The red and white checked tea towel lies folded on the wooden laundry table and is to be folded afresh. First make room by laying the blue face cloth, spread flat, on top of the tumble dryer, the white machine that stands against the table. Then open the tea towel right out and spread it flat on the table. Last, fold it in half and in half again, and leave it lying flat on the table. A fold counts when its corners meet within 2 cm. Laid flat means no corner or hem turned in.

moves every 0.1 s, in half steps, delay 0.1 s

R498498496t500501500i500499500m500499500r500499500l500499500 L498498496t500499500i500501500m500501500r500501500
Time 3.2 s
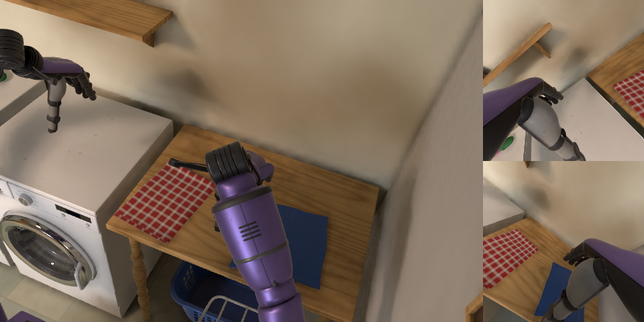C545 R514738453500600500536500593168t526482716i537682718m507683719r478684713l451681680e544728325 L375733537500600500464500407168t526519716i537318718m507317719r478316713l451319680e248702493

R503500496t500509501i500491501m500491500r500491500l500494504 L507500492t500491501i500509501m500509500r500509500l500506504
R509504495500498500500t500512501i500486501m500488500r500488500l500492504 L518504483502504499500t500487501i500514501m500512500r500512500l500509505
R519510490500496500500t500515501i500487500m500488500r500488500 L536510470504508495500t500485501i500513500m500512500r500512500
R529516487501494502500t500513500i500489500m500488500r500488500 L553516456506510494500t500487500i500511500m500512500r500512500l500504502
R534518484503492501500t500512500i500488500m500488500r500488500l500499501 L567520446508512494500t500487500i500512500m500512500r500512500l501509504
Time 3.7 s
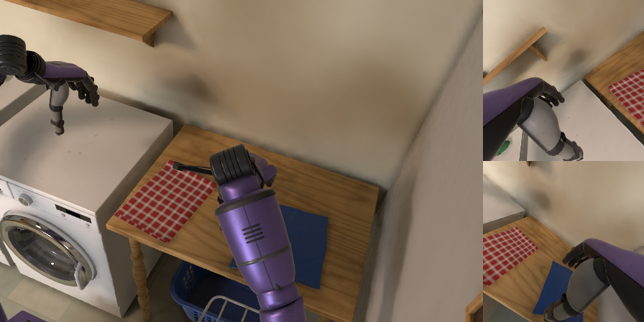C545 R517740452501600499534501594144t526498718i537666719m507669719r478670713l451672684e544728323 L381735532502600502460502408143t527502718i537334719m507331719r478330713l451328685e250704493

R538522482502492499500t500512500i500488500m500488500r500488500l500498501 L574520443507512492500t500488500i500512500m500512500r500512500l501511504e541526501
R538524482501490502500t500513500i500488500m500488500r500488500l500496502 L576522442507514492500t500487500i500512500m500512500r500512500l500511504e543526500
R539522484501492502500t500512500i500488500m500488500r500488500l501494503 L574524443507514492500t500489500i500512500m500512500r500512500l500512502e545532499
R541522483502492499500t500510500i500488500m500488500r500488500 L577524441506514490500t500490500i500512500m500512500r500512500l499510500e542536498
R538524482502492499500t500509500i500488500m500488500r500488500l500492503 L576524442506514490500t500491500i500512500m500512500r500512500l499508499
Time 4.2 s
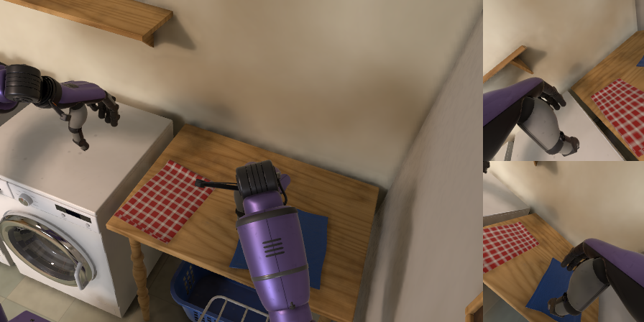C545 R528747448500600499524501597104t526517718i537646719m507649719r478649713l452667687e546728310 L402741518509599509450512414104t527483718i537354719m507351719r478351713l453349692e261709494

R538524482502494499500t500509500i500488500m500488500r500488500l500489503 L573522441506514490500t500491500i500512500m500512500r500512500l499510499
R539522484502494499500t500509500i500488500m500488500r500488500l500487502 L575522440507514487500t500491500i500512500m500512500r500512500l500511500
R538524482503492501500t500508500i500495500m500488500r500489500l499490500 L574524443508514489500t500491500i500505500m500512500r500511500l500511500e541538492
R538524482503492501500t500508500i500495500m500495500r500495500 L574526443506514490500t500491500i500505500m500505500r500505500l500506500e543534491
R540522481502492499500t500498500i500499500m499500500r500497500l499491499 L575524442506514490500t500498500m500504500r500503500l500503500e544534490
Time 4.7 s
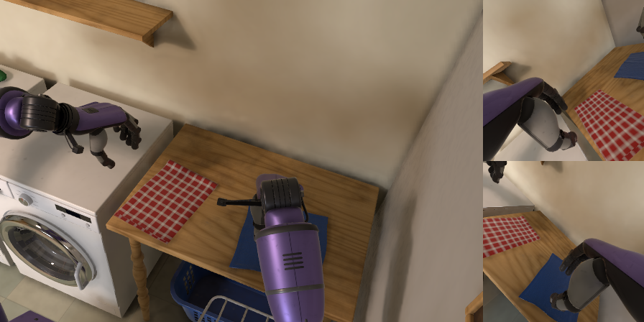C545 R539754444500600499515501599072t526531718i537630719m507629719r478630713l452646692e546727299 L424748503517597514440522423071t527468718i536370719m507371719r478370713l452367691e274715492

R538522482500492500500t500504499i500494499m500499499l500486500 L574526443508514489500t500497500r500502500e544540488
R541522483500494500500t500502500i500499500m500498500l500498500 L574524443507514487500t500499500e543540486
R539522484502494499500t500504500l500496500 L574522443507514487500t500493499i500504499m500502499
R538524482502492499500i500500501l500496500 L574522443507514487500t500499500i500501500m500501500
R540524481502492499500t500510499i500495499m500497499 L574524443507514487500i500499500m500499500
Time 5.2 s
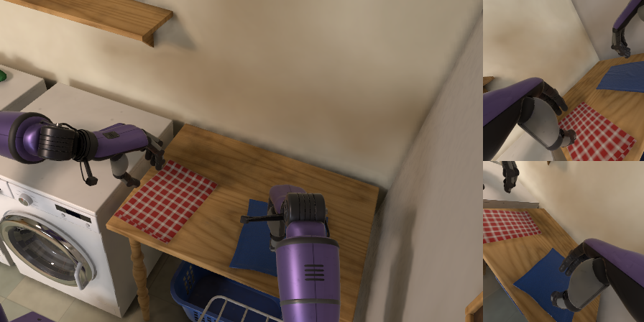C545 R550760440500600500506500600066t527535717i537627719m507628719r478628713l452636691e546725291 L446754488527595517433531433061t527462717i536375719m507374719r478372713l452368691e288722489

R538524482502492499500t499500500i500500499m500499500 L575526444508514489500e542538480
R538524482500494500500t500499500i500502500 L574526443508514489500e542534480
R540524481500494500500 L574522443507514487500e539538479
R538524482500492500500 L575524444505514488500e541540476
R538522482501492497500 L573524445507514487500e539538475
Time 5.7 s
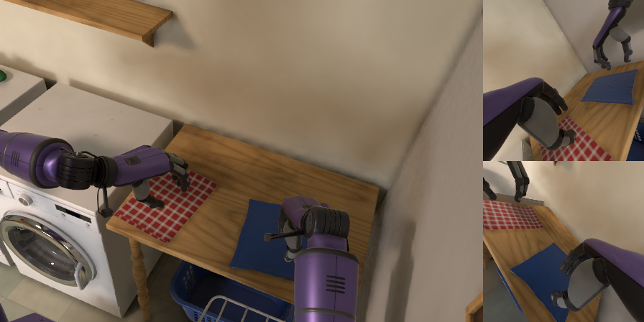C545 R561768436499600500497500600064t526537717i537627719m507627719r478628713l452632691e545724286 L468762472536591519427540445064t527463718i536373719m507373719r478372713l452368691e302728483

R538522482501492497500 L572524444507514487500
R538524482499492498500 L572524444507514487500e538534473
R541526483500492500500 L576524446507514487500e539502479
R540526481500492500500 L576524446506514486500e540504477
R537524480499494498500 L573522445507514487500e539526470
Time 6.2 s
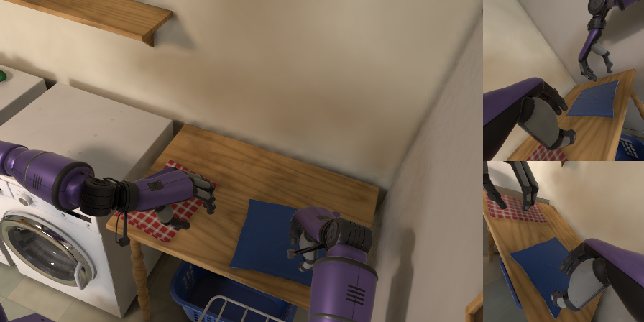C545 R571774433500600500488500599064t526537717i537627719m507627719r478628713l452632691e545724285 L488768459544588520424548457064t527463718i536373719m507372719r478372713l452368691e317731476

R536522483499494498500 L570522445507514487500e540540465
R538524482499492498500 L571524446507514487500e540544461
R538526482499492498500 L572524448506512486500e539544459
R534522482499494498500 L567522451506512486500e537542458
R526516486499494498500 L552516461507510487500e527540465
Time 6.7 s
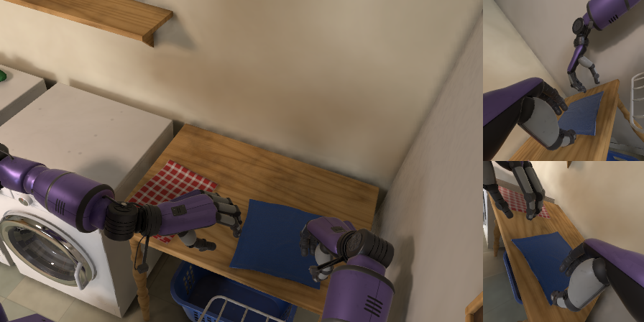C545 R582782428499600501479499598064t526537717i537627719m507627719r478628713l452632691e545727287 L511776442554582519423557472064t527464718i536373719m507372719r478372713l452368691e331735466

R519508490 L534508475504506491500
R508506494 L516506487501504493500
R502500495499500498500
R497498495499500498500
hold
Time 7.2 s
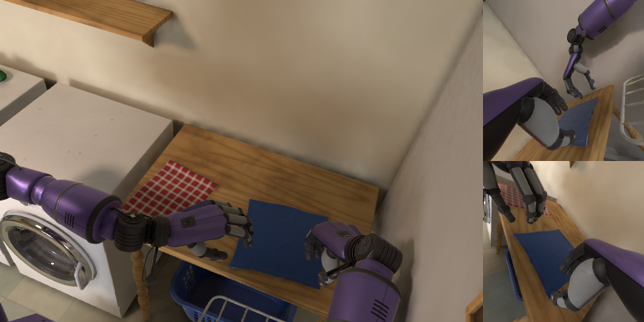C545 R586784427499600500476499597064t526537717i537627719m507627719r478628713l452632691e545729289 L519777437558579518424561477064t527464718i536373719m507372719r478372713l452368691e336740460

L499500498
hold
R500498496
R501496493
L498498496
